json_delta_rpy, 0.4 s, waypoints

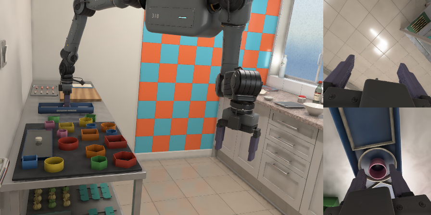R 63 -702 48, 0 1 -100, -54 -84 0, 51. L 273 421 190, 0 0 -100, 0 -100 0, 94. Base. Camera 1080 726 524, -78 -57 -26, -61 79 9

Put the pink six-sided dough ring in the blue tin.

{"right": {"position": {"x": 22.1, "y": 27.0, "z": 32.1}, "rotation": {"roll": -0.1, "pitch": 0.0, "yaw": 0.9}}, "left": {"position": {"x": 0.0, "y": -0.1, "z": 0.0}}}
